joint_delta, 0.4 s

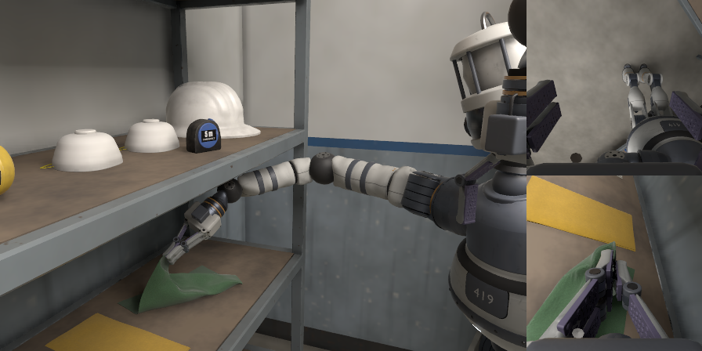R joints 124 71 59 67 -33 -33 -87, 585 -479 876, 78 30 -55, 57 -71 42, 2. L joints 170 38 66 85 -44 -112 46, 339 221 1134, 0 0 -100, 0 -100 0, 120. Torso joints 404. Camera 749 501 1309, -38 -90 -23, -92 39 0

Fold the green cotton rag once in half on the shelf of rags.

R439388509371554432493498
